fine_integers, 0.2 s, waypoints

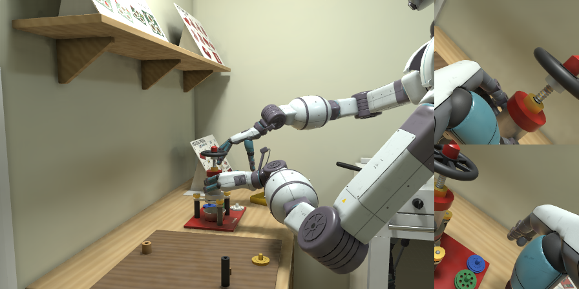R 757 -314 196, 17 4 -98, 96 22 17, 119, tips 21 -14 152, 30 130 154, 6 130 154. L 775 -126 150, 76 -55 -35, -58 -81 0, 42, tips 20 -25 153, 30 -87 154, 5 -87 154. Base. Camera 281 1089 457, 37 -92 -12, -93 -37 -1
75667,-31440,19602,18880,23627,2077,11900,2134,-1359,15191,2991,12968,15357,578,13020,15446,77505,-12563,14961,22172,-7093,15332,4198,1972,-2479,15309,3011,-8717,15447,501,-8718,15444,0,0,0

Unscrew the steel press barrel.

75649,-31439,19538,18882,23633,2078,11900,2126,-1344,15195,2996,12954,15362,572,13006,15450,77711,-12922,15288,23144,-5403,16312,2745,2433,-6004,14384,2965,-6537,14830,586,-7564,15105,-5,-7,1
